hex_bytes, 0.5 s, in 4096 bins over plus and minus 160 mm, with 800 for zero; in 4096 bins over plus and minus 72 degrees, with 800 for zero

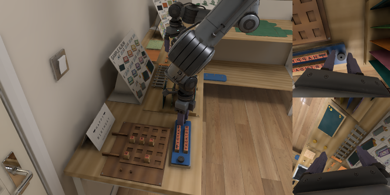R 150 525 1220, 0 100 0, -84 0 -55, 94. L 155 694 790, 0 100 0, 53 0 85, 37. Base. Camera 735, -1 58 81, 100 2 0

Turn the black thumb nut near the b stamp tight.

8008008008008008000007ED80580C7FF80070B9E3800800800
